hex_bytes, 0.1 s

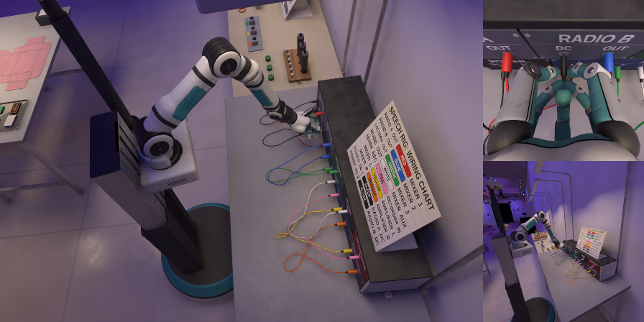R 175 1247 924, 67 74 4, -56 54 -63, 19, tips 0 -24 147, 23 -8 147, 5 5 142, 12 -17 93, -5 -3 142. Base. Camera 2225, -11 84 53, 99 13 0

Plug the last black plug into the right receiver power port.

80D7E4820800800800E428008008008008008007ED7FE7FC8008008008018067F0800800800
